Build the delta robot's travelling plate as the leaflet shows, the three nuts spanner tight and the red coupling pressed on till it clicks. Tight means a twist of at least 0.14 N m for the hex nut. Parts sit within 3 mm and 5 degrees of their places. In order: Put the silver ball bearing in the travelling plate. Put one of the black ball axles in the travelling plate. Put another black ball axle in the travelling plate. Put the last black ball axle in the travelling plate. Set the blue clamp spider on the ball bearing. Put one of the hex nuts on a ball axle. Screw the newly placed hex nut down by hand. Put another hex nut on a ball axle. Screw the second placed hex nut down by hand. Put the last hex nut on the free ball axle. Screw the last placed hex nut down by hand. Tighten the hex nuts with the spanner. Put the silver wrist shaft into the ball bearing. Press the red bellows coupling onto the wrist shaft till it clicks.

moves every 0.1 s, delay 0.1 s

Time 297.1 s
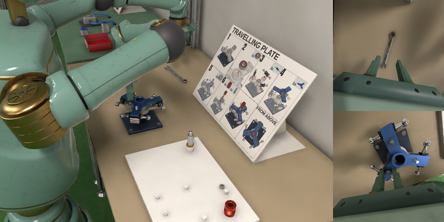C533 R469643484501600503524503403021e501567421 L510639564501600502414502448044e441575544

R499500500500469500500
R500500500501469499500
R500499499501468499500
R500499499500468500500
R499499500500469500500
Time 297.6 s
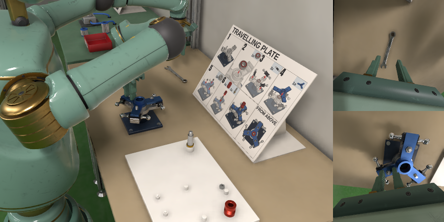C533 R469643483500600503578502437021e500565421 L510639564501600502414502448044e441575544

R499500500500469500500
R499500500500468500500
R500500499500468500500
R500499499500469499500
R500499499501469499500
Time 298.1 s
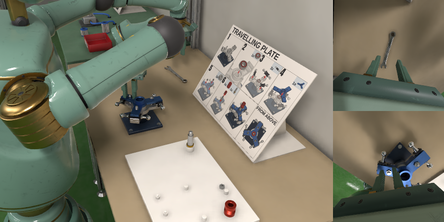C533 R469643483498600503599502484021e500565421 L510639564501600502414502448044e441575544

R499499500501469500500
R500500500500468500500
R500500500500468500500
R500499500500476500500
R499499500500488500500
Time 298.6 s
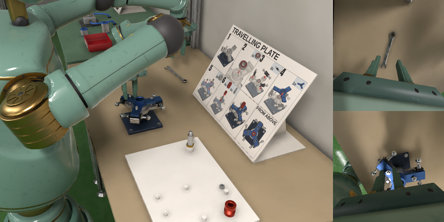C533 R470643483497600502591502541021e499564421 L510639564501600502414502448044e441575544

hold
hold
hold
R500499499
hold
hold
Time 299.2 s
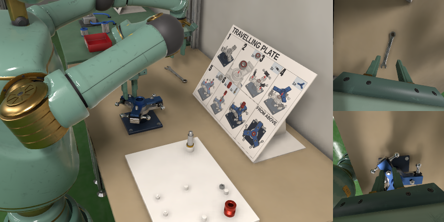C533 R470643483497600501586502551021e499564421 L510639564501600502414502448044e441575544

hold
R500500500500500500495
hold
R499500499500500500495
R499499499500500499495
R499499500500500499496
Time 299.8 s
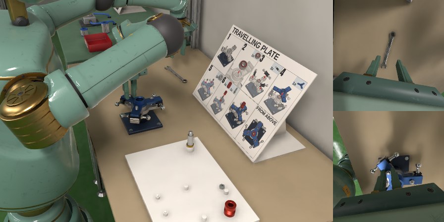C533 R470643483497600501586502551014e499564421 L510639564501600502414502448044e441575544

R499499500500500500496
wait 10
R500499500
hold
hold
hold
hold
hold
hold
R500499500500504500500
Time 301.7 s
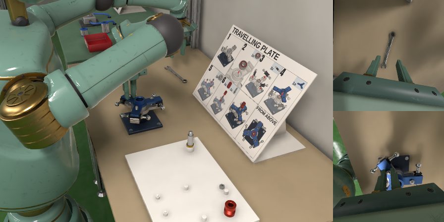C533 R470643483497600501586502551012e499564421 L510639564501600502414502448044e441575544

R500499500500510500500
R499499499500514500500
R499499499500516500500
R499499499500516500500
R500499499500516500500
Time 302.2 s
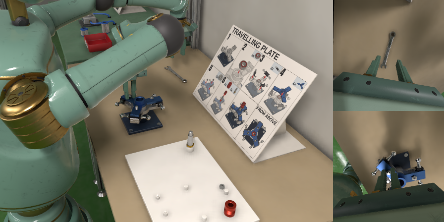C533 R470643483497600502595502531012e499564421 L510639564501600502414502448044e441575544

R500499499500515500500
R500499499500515500500
R499499500500516500500
R499499500500516500500
R499499500500515500500
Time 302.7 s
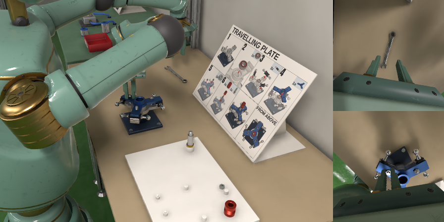C533 R470643483498600502600502502012e500564421 L510639564501600502414502448044e441575544

R499499500500515500500
R499499500500516500500
R500499500500516500500
R500499500500516500500
R500499500500516500500
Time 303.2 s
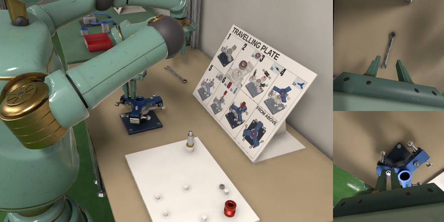C533 R469643483499600503597502474012e500564421 L510639564501600502414502448044e441575544

R499499500500515500500
R499499500500515500500
R499499500500512500500
hold
hold
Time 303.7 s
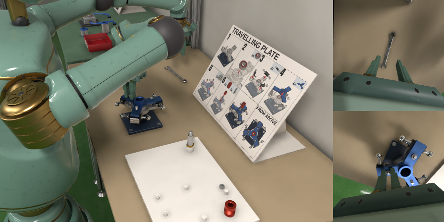C533 R469643483499600503587502451012e500565421 L510639564501600502414502448044e441575544

R499499500501500500500
hold
hold
R499499500500508501500
R499499500500523501500
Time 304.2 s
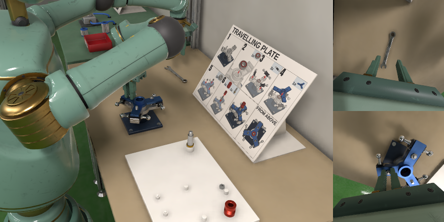C533 R469643483500600503586502449012e500565421 L510639564501600502414502448044e441575544

R500499499500533501500
R500499499500536500500
R500499499500537500500
R499499499500537500500
R499499500500536501500
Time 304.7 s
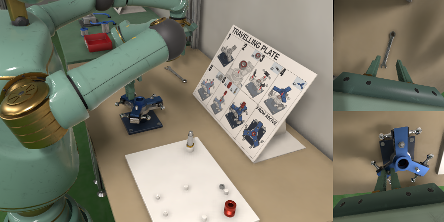C533 R469643483501600503541503409012e501566421 L510639564501600502414502448044e441575544

R499499500500537501500
R499499499500537500500
R499499499499537500500
R499499499499536501500
R499499499500536501500
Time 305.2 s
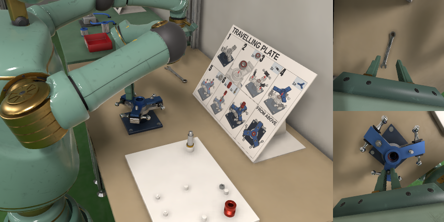C533 R469643484502600502475502403012e501568421 L510639564501600502414502448044e441575544

R499499499500537501500
R500499499500537500500
R500499500500536500500
R500499499500537500500
R500499499500537501500
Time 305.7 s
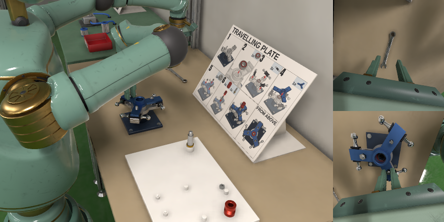C533 R469643484502600501420502440012e502570421 L510639564501600502414502448044e441575544

R500499499500534501500
R500499499500522500500
hold
hold
hold
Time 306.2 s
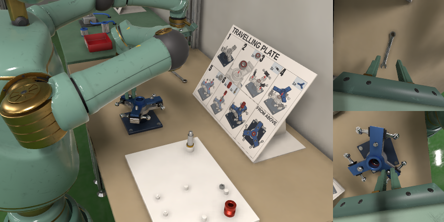C533 R469643485502600500403502476012e502572421 L510639564501600502414502448044e441575544

R500499499500500500515
R500499499500500500509
hold
R499500500
hold
hold
